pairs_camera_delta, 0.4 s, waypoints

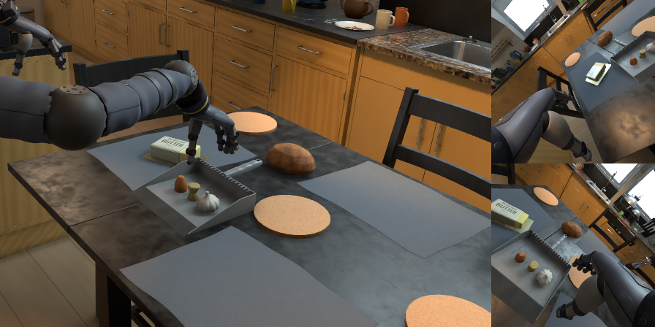R -86 -25 1245, -7 90 44, 66 -29 69, 85, tips 15 -4 124, 21 97 126, 4 97 126, -13 97 122, -27 94 107. L -520 -241 1401, -7 90 44, -76 24 -61, 96, tips 15 12 123, 21 -106 124, 4 -106 125, -13 -107 122, -28 -104 102. Camera 711, 7 -90 -44

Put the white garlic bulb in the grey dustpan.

done
